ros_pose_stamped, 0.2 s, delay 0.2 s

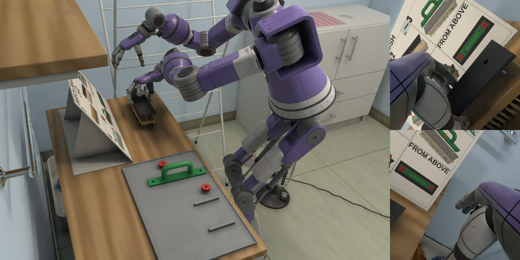R 556 -234 137, 10 2 -99, 96 27 10, 96, tips 15 -12 123, 21 106 124, 4 106 125, -13 107 122. L 517 -45 63, 23 43 -88, -92 -20 -34, 44, tips 15 -18 124, 24 -76 125, 6 -77 126, -10 -43 56. Base. Camera 484 1176 791, -13 -81 -58, -99 13 4
right_pose: {position: {x: 0.5564, y: -0.2342, z: 0.1373}, orientation: {x: 0.604, y: 0.796, z: 0.040, w: 0.032}}
right_gripper: {position: 0.0960}
right_thumb: {thumb_x: 0.0150, thumb_y: -0.0120, thumb_z: 0.1231}
right_index: {index_x: 0.0211, index_y: 0.1057, index_z: 0.1242}
right_middle: {middle_x: 0.0040, middle_y: 0.1062, middle_z: 0.1253}
right_ring: {ring_x: -0.0125, ring_y: 0.1067, ring_z: 0.1216}
left_pose: {position: {x: 0.5174, y: -0.0451, z: 0.0628}, orientation: {x: -0.773, y: 0.583, z: 0.038, w: 0.247}}
left_gripper: {position: 0.0437}
left_thumb: {thumb_x: 0.0151, thumb_y: -0.0182, thumb_z: 0.1239}
left_index: {index_x: 0.0237, index_y: -0.0764, index_z: 0.1252}
left_middle: {middle_x: 0.0063, middle_y: -0.0775, middle_z: 0.1255}
left_ring: {ring_x: -0.0101, ring_y: -0.0432, ring_z: 0.0561}
base: {forward: 0.0000, left: 0.0000, turn_left: 0.000}

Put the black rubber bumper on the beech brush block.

right_thumb: {thumb_x: 0.0149, thumb_y: -0.0119, thumb_z: 0.1231}
right_index: {index_x: 0.0211, index_y: 0.1056, index_z: 0.1242}
right_middle: {middle_x: 0.0039, middle_y: 0.1062, middle_z: 0.1253}
right_ring: {ring_x: -0.0126, ring_y: 0.1067, ring_z: 0.1216}
left_pose: {position: {x: 0.5173, y: -0.0455, z: 0.0582}, orientation: {x: -0.773, y: 0.583, z: 0.038, w: 0.247}}
left_gripper: {position: 0.0281}
left_thumb: {thumb_x: 0.0156, thumb_y: -0.0274, thumb_z: 0.1233}
left_index: {index_x: 0.0234, index_y: -0.0720, index_z: 0.1255}
left_middle: {middle_x: 0.0056, middle_y: -0.0685, middle_z: 0.1234}
left_ring: {ring_x: -0.0101, ring_y: -0.0433, ring_z: 0.0561}
base: {forward: -0.0001, left: 0.0001, turn_left: 0.000}
